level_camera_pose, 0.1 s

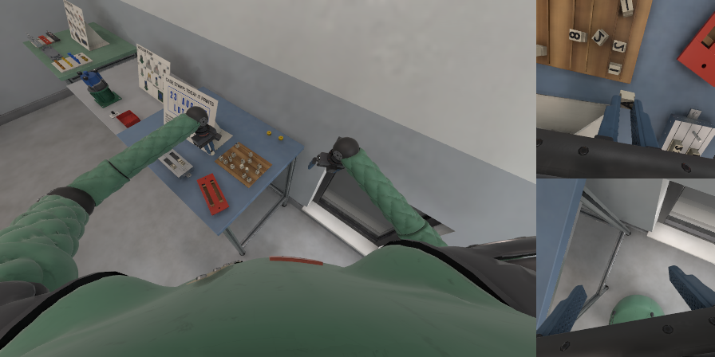R 256 691 481, -11 96 27, 99 14 -8, 110. L -296 710 608, 0 100 0, -64 0 -77, 15. Base. Camera 798, 0 85 52, 100 0 0
R564673370489596527599514492110 L426677402500600500436500423015 B500500500

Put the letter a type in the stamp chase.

L409677402500600500436500423009
